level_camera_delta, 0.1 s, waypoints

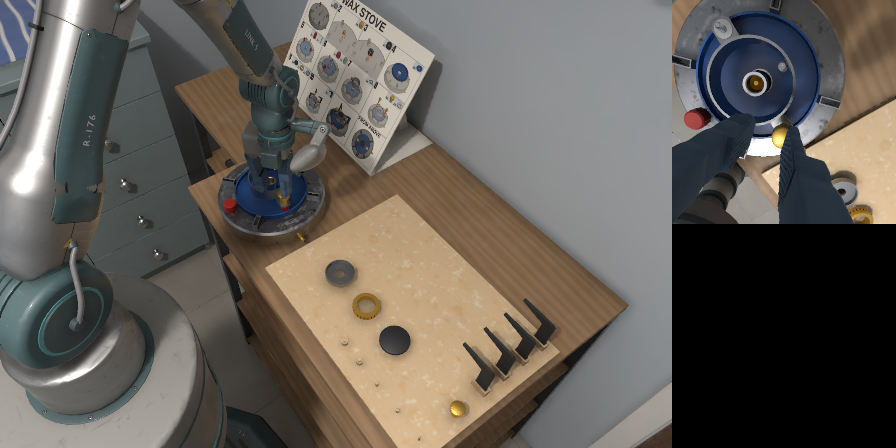R -109 779 707, 0 100 0, 97 0 -24, 31. Camera 893, 0 78 62, 100 1 0

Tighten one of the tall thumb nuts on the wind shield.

R500496500500466500500
